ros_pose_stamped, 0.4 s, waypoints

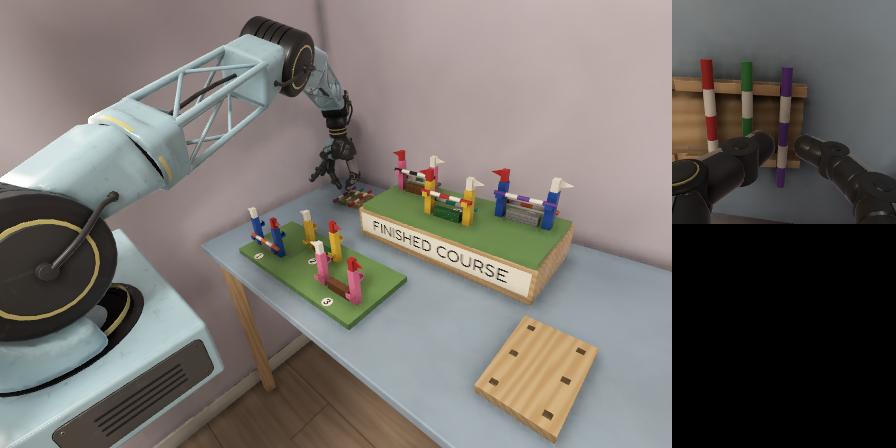R 872 400 60, -1 1 -100, -13 99 1, 15, tips 0 -20 176, 30 123 158, 0 18 178, -30 124 157. Base. Camera 114 -432 544, 56 66 -50, 72 -69 -12
pose: {position: {x: 0.8723, y: 0.4004, z: 0.0597}, orientation: {x: 0.067, y: -0.998, z: -0.003, w: 0.006}}
gripper: {position: 0.0150}
thumb: {thumb_x: 0.0000, thumb_y: -0.0200, thumb_z: 0.1757}
index: {index_x: 0.0303, index_y: 0.1235, index_z: 0.1582}
middle: {middle_x: 0.0000, middle_y: 0.0183, middle_z: 0.1781}
ring: {ring_x: -0.0303, ring_y: 0.1244, ring_z: 0.1569}
base: {forward: 0.0000, left: 0.0000, turn_left: 0.000}

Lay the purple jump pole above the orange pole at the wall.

pose: {position: {x: 0.8742, y: 0.4025, z: 0.0351}, orientation: {x: 0.066, y: -0.998, z: -0.001, w: 0.001}}
gripper: {position: 0.0152}
thumb: {thumb_x: 0.0000, thumb_y: -0.0203, thumb_z: 0.1758}
index: {index_x: 0.0303, index_y: 0.1253, index_z: 0.1569}
middle: {middle_x: 0.0000, middle_y: 0.0185, middle_z: 0.1781}
ring: {ring_x: -0.0303, ring_y: 0.1245, ring_z: 0.1568}
